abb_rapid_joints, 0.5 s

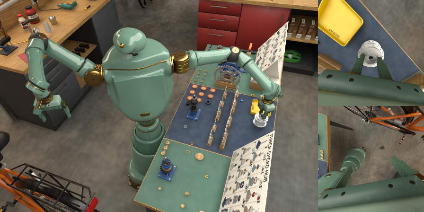R joints 18 138 -9 116 164 -93 39, 306 -419 1269, 0 0 -100, 0 -100 0, 110. L joints 96 99 -115 72 120 -80 -95, 248 709 962, 1 0 -100, 100 1 1, 35. Torso joints 406. Base. Camera 1147 38 2143, -68 4 -73, 13 99 -8
T_ROB_R: MoveAbsJ [17.9,137.9,-9.3,116.1,163.8,-93.4,38.9], vmax, fine, tool0;
T_ROB_R: g_MoveTo 110.0;
T_ROB_L: MoveAbsJ [96.3,98.9,-115.0,71.6,120.2,-80.3,-95.4], vmax, fine, tool0;
T_ROB_L: g_MoveTo 35.3;
Set_torso [406.2];
Set_base [0.0,0.0,0.0];

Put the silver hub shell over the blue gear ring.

T_ROB_R: MoveAbsJ [18.0,137.8,-9.4,116.1,163.8,-93.5,38.8], vmax, fine, tool0;
T_ROB_L: MoveAbsJ [96.5,100.7,-111.2,75.8,118.9,-84.7,-90.6], vmax, fine, tool0;
T_ROB_L: g_MoveTo 27.4;
Set_base [0.1,0.2,0.0];
